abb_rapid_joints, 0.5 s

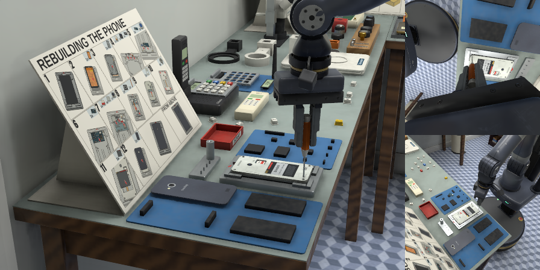R joints -9 19 99 0 62 -107, 429 56 100, 0 0 -100, 90 43 0, 13. Torso joints 380. Base. Camera 253 1055 537, 32 -86 -39, -94 -34 -2
MoveAbsJ [-8.7,18.8,99.0,-0.2,62.0,-106.7], vmax, fine, tool0;
g_MoveTo 13.4;
Set_torso [380.0];
Set_base [0.0,0.0,0.0];

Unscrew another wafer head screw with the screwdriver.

MoveAbsJ [-8.8,18.4,99.5,-0.1,61.9,-43.0], vmax, fine, tool0;
g_MoveTo 0.0;
Set_base [0.0,-0.2,0.0];
